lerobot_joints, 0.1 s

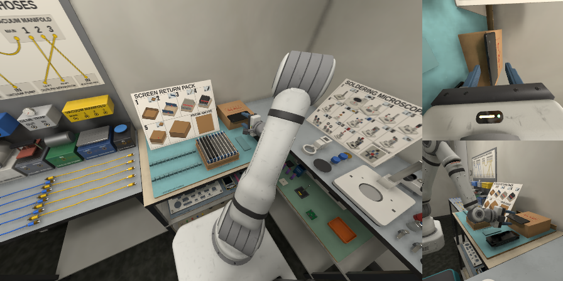R joints 51 28 128 121 60 -69, 533 -316 99, 96 0 -28, 28 0 96, 57. Torso joints 380. Base. Head -23 46. Camera -3 119 612, 64 -27 -72, -39 -92 0
{"j1.pos": 50.7, "j2.pos": 28.4, "j3.pos": 127.6, "j4.pos": 120.7, "j5.pos": 60.0, "j6.pos": -68.6, "grip.pos": 52, "t1.pos": 380.0, "forward.pos": 0.0, "left.pos": 0.0, "turn_left.pos": 0.0, "pan.pos": -22.9, "tilt.pos": 46.4}

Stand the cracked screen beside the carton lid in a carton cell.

{"j1.pos": 51.2, "j2.pos": 32.3, "j3.pos": 128.2, "j4.pos": 124.5, "j5.pos": 69.3, "j6.pos": -73.8, "grip.pos": 49, "t1.pos": 380.1, "forward.pos": 0.0, "left.pos": 0.0, "turn_left.pos": 0.0, "pan.pos": -22.9, "tilt.pos": 46.4}
